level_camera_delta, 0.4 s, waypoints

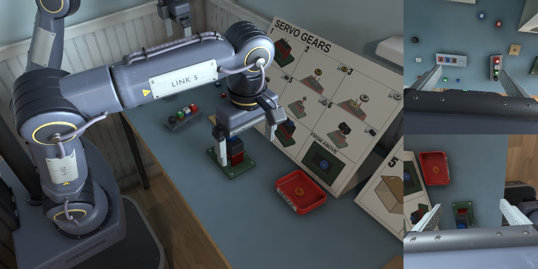R 54 482 463, 1 100 0, -86 1 -52, 110. L -108 454 901, 0 100 0, 53 0 -85, 110. Base. Camera 662, -6 69 72, 100 8 0

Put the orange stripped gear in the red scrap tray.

R501500501500500501500 L500500501500500500500 B500500500
